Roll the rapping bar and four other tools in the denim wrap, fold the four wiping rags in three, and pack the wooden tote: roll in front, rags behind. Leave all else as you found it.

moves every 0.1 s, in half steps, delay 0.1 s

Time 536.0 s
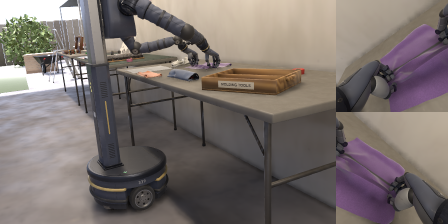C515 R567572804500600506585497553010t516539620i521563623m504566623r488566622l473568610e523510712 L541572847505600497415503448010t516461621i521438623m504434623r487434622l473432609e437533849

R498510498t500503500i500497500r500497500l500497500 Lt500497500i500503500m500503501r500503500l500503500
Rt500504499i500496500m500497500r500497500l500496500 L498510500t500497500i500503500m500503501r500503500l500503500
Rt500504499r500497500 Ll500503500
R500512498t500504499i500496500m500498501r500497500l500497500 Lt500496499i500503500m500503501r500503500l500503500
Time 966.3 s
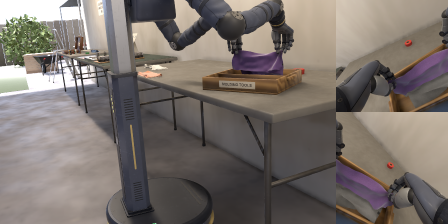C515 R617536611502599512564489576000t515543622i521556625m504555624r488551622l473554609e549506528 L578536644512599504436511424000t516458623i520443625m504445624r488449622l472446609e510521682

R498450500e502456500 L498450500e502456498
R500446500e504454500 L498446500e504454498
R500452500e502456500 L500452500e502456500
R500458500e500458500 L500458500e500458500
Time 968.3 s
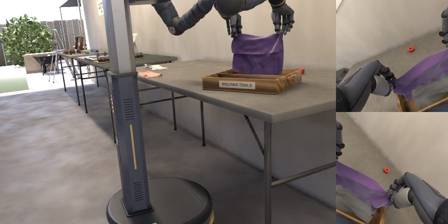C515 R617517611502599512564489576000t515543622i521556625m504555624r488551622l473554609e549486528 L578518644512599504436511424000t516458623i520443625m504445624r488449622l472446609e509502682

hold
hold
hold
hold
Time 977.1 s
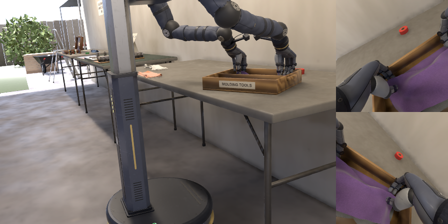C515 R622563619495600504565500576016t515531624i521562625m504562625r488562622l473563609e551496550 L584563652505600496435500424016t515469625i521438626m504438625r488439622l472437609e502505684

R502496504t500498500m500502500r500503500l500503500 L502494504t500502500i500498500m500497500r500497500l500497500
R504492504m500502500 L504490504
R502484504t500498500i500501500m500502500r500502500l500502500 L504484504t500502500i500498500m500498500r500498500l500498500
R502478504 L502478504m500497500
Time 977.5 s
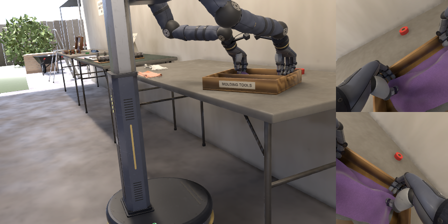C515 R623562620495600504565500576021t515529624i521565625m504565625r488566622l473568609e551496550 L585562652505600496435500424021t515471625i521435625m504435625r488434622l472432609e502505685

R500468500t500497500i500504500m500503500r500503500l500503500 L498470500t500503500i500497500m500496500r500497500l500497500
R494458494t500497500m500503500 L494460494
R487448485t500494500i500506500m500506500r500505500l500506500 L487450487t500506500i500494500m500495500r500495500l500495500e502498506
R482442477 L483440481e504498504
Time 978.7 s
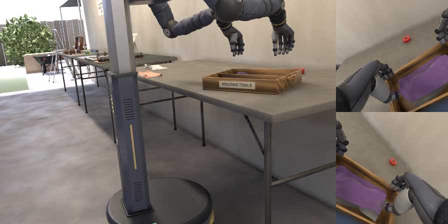C515 R617538613495600504565500576044t515518624i521577625m504576625r487577621l473579609e549491536 L579538646505600496435500424044t515482624i521424625m504423625r487423622l472421609e503505685

R502510502t500503500i500499500r500499500l500499500 L502510500t500499500i500501500m500501500r500501500l500501500
R504522506t500507499i500497500m500498500r500496500l500496500 L504522502t500496500i500504500m500504500r500504500l500503500
R507542510502498500500t500501500i500500501m500499500 L508542505t501495500i500502500m500501500
R507558512t500505500i500498500m500498500r500495500l500495500 L513556509t500497500i500503500m500502500r500503500
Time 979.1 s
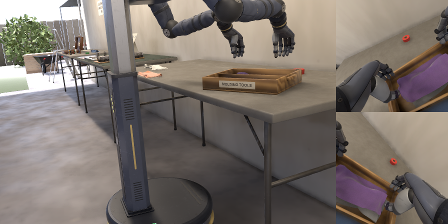C515 R618542614495600504565500576039t515522624i521575625m504575625r488574621l473576609e549492537 L580542646505600496435500424039t515480624i521426625m504426625r487426622l472423609e503505685

R507568512500500502500t500501501i500497500m500497500r500497500l500498500 L513566509498500498500t500498500r500503500l500504500e496502502
R507570512t500503500i500494500m500495500r500497500l500497500 L513568507t500493499i500504500m500503500r500503500
R507562510t500501500m500495500 L509564509498500500500t500500499i500501500m500501500
R504556506498500500500t500505499i500498500m500499500 L507556508t500494499i500503500m500502500
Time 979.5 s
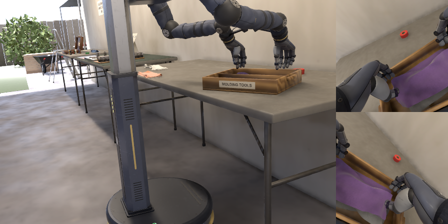C515 R620556617493600505564501577033t515524624i521571625m504571625r488570621l473573609e549494543 L582556648505600495435500424032t515475624i521429625m504428625r487429622l472427609e502505685

R502546502t500501500i500499500m500499500 L504546504498500500500t500501500i500501500m500503500
R500538502t500504499i500496499 L502538500498500500500t500496500i500503500m500501500r500504500l500504500
R500530502500500500500t500498501i500499500 L500532500t501491498i500506498m500503499r500505500l500505500
R500524500 L500526500t500502501i501500500m500501500r500499500l501500500
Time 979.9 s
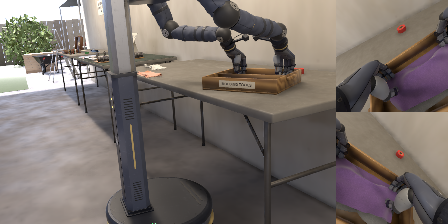C515 R620565617493600504564502577027t515527624i521568625m504570625r488570621l473572609e549496548 L583565649504600494435498424027t515473624i521432625m504430625r487432622l472430609e501506683

R500518500 L500518502i500498500r500497500l500497500
R500512500i500501500 L500512502t499508502l500497500
R500506500 L500506500
Lt500504500
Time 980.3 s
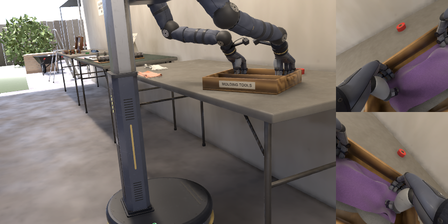C515 R620569617493600504564502577030t515524625i521569625m504570625r488570621l473572609e549497550 L583569649505600494435498424028t515474624i521431625m504431625r487430622l472428609e501506682

Lt500504500
hold
Rt499500499 Lm500499501
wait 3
R500502498t500499500r500496500l500496500 L498504498t500500501i500499500m501500500r500504500l500504500
Rt500506499i500497499m500499499r500495500l500495500 L498502496t501493499i500502500m500502500r500506500l500505500
R498502496t501512497i500493498m500497499 L496502494t501486497i500506499m500504499l500505500
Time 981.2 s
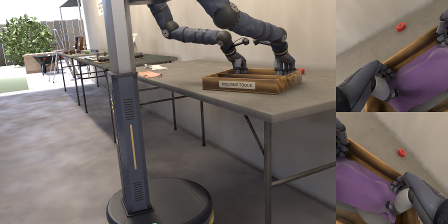C515 R620569617493600504564502577030t515524624i521569625m504570625r488569621l473571609e549497550 L583569649505600494435498424031t515477624i521431625m504431625r487431622l472429609e501506682

R498502496t501516496i500492498m500496499 L496502494t501482495i500509498m500506498r500503500l500503500
R498500496t501512497i500494499r500499500l500499500 L496502494r500502500l500503500
R496500496t501507499i500496500m500496500r500498500l500498500 L496502494i500505499m500505499r500502500
Rt500504500i500497500r500497500l500497500 Li500503500r500502500l500502500
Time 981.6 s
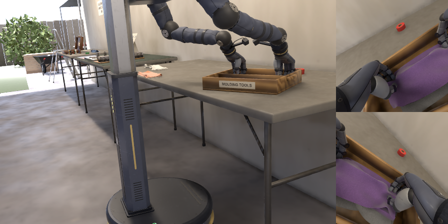C515 R620569616493600504564502577011t516538620i521562623m504567624r488565621l473567609e549497549 L583569648505600494435498424009t516461621i521438623m504435624r487436622l472434609e501506681

R498500498t500503500i500496500m500496500r500497500l500497500 L496500496t500497500i500503500m500503500r500502500l500502500
R498500496t500504499i500496499m500496499r500496500l500496500 Li500504500m500503500r500503500l500502500
Rt500504499i500496499m500496499 Lt500497500i500504499m500503500l500503500
Rt500504499i499496499m500496499r500497500l500497500 L500502498t500496499i500505499m500504500r500503500l500503500
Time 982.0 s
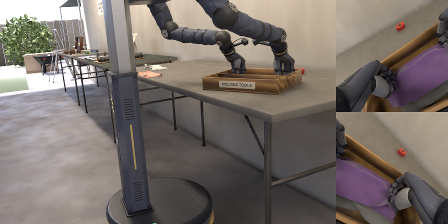C515 R619569616493600504564502577003t516542620i521558624m504563624r488561621l473563609e548497548 L582569647505600494435498424003t516458620i521441624m504438624r487439622l472437609e500506681

Rm500497500l500498500 Lt501495499r500503500l500503500
Rt500504499i500495499m500497500r500498500l500498500 Lm500503500
Ri500495499l500498500 Lt501495498i500505498m500503499r500502500l500502500
Rt500505499m500497500r500498500l500498500 Lt501494498m500504499r500502500l500502500
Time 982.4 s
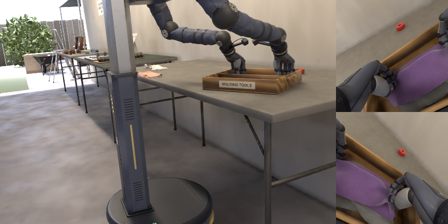C515 R619569616493600504564502577001t516543621i521558624m504559624r488557621l473559609e548497548 L582569647505600494435498424000t516457621i521442624m504441624r487443622l472441609e500506681

Rt500506498i500494498r500498500l500498500 Li499506498
Rm500497499r500498500l500498500 Li499506499
Rt500507498i500493498m500497499
Rr500499500 Lr500501500l500501500
Rm500497499 Lt501493498i500507498m500503500
Rt500507497i499492497m500496499r500499500l500499500 Lr500501500l500501500
Rt500508497r500499500 Lt501492497r500501500l500501500
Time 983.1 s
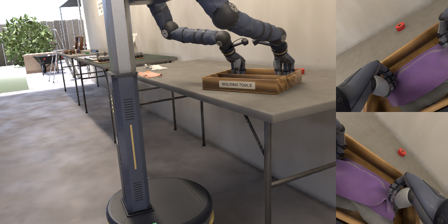C515 R619569616493600504564502577000t516543622i521558625m504558625r488554621l473556609e548497548 L582569647505600494435498424000t516457622i521442625m504443625r487445622l472443609e500506681

Rr500499500l500499500 Lt501491497i500508498m500504499r500502500l500502500
R500500498l500499500 L500500500
R498496498r500499500 L500496500
R498490498 L500490500i499509497m501504499r500501500l500501500e504498506
R498482500502500500500 L500484498502498500500t501490496m501504499r500501500e504498506
R498474500 L500478498502498498500l500501500e504498504
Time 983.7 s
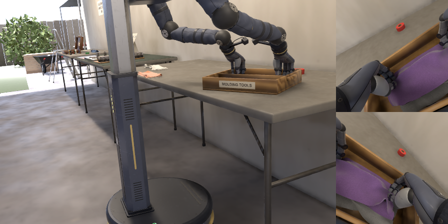C515 R619568615493600504564502577000t516543622i521558625m504558625r488553621l473555609e548497547 L582568647505600494435498424000t516457622i521443625m504445625r487447622l472445609e501506681

R496472498502500498500 L498472496502500498500
R496468496504500498500i500491498 L498468496502500498500t501489496r500501500
R496466494504500498500m501497499 L496464494502500498500
R496464494504500498500 L496462494504500498500
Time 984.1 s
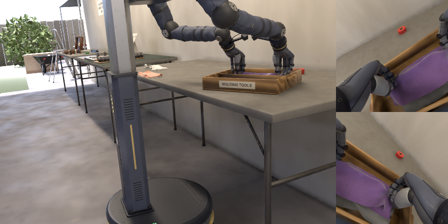C515 R618562615494600505564499577000t516543622i521558625m504557625r488553621l473555609e547496544 L582562646506600495436500423000t516457622i521443625m504446625r487448622l472446609e501506682

R496464494t500510497i499491497m501496499r500499500l500499500 L496462496504500498500i500509497m500504498l500501500
R496464494502500498500 L496464494504500498500
R496466496504500498500t500510496l500498500 L496466494504500498500
R496472496t500511496i499490496m500495498r500499500 L496472496
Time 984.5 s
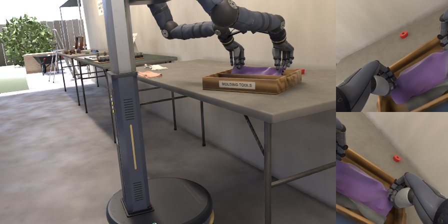C515 R617554614496600507564497576000t517543622i521557626m504557625r488552621l473554609e546495539 L581554645508600498436503423000t516457622i521443625m504446625r487449622l472447609e501506682

R498480498502500500500r500499500 L498482498
R500488500 L500492500
Ri500489496r500499500 L500496500
hold
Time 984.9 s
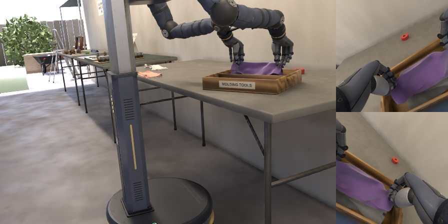C515 R617550613497600509564495576000t516543622i521558626m504556625r488551621l473553609e546494537 L580550645509600499436504424000t517457622i522443625m504446624r487449622l472447609e501506682

hold
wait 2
R500492500502500498500 L500492500502500498500
R502480500 L500482502
R502466500502500498500 L500468502504500496500
